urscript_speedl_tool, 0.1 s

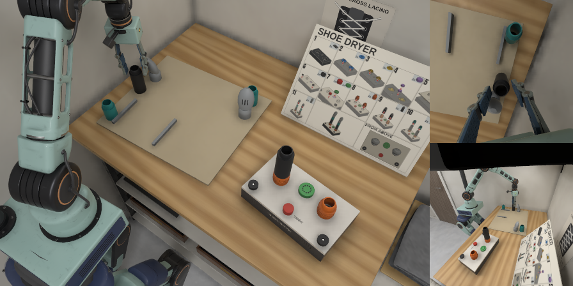R -297 839 933, 0 100 0, -100 0 10, 55. Base. Camera 1746, -3 81 59, 100 4 0

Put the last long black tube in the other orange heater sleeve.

speedl(in_tool([0.002, -0.009, 0.101, 0.00, 0.00, 0.00]), a=5)
rq_move(153)
set_base([0.000, 0.000, 0.00])
